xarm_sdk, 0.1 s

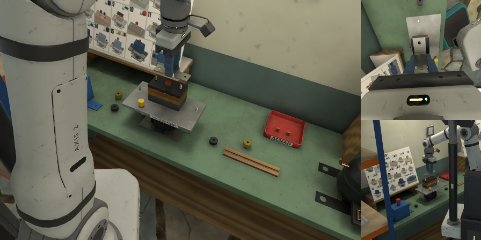R 261 406 222, 0 0 -100, -49 -87 0, 29. Base. Camera 206 -188 648, 11 68 -72, 99 -8 8
arm.set_servo_cartesian([260.7, 405.9, 222.3, -179.9, -0.2, -29.4])
arm.set_gripper_position(225)
base.move(0.0, 0.0, 0.0)

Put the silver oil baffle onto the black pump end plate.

arm.set_servo_cartesian([250.3, 409.5, 206.1, -180.0, 0.1, -29.4])
arm.set_gripper_position(156)
base.move(0.1, 0.1, 0.0)
